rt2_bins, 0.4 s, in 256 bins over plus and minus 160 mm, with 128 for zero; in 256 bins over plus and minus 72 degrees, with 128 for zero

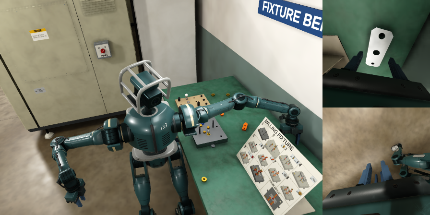R 271 -429 66, -1 0 -100, -95 32 1, 27. L 174 793 56, 26 -6 -96, 21 98 -1, 74. Base. Camera 1029 -29 1085, -82 8 -57, 17 98 -11

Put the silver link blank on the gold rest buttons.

0 128 128 128 128 128 128 193 132 127 121 128 129 127 84 128 128 128
